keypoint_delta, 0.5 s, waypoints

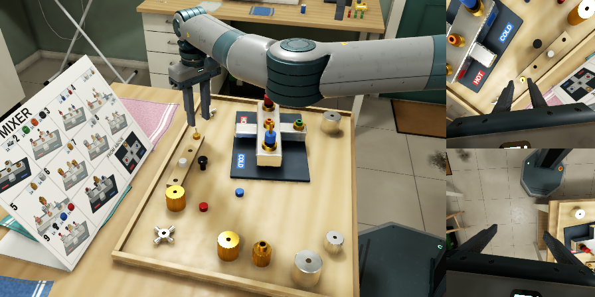R 379 424 1234, 0 100 0, -42 0 -91, 128. L -68 595 875, 2 100 0, -77 1 -64, 37. Base. Camera 687, 0 63 78, 100 0 0

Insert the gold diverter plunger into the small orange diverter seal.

R500499499501500500501500500 L494556502498499499496500501 B500500500
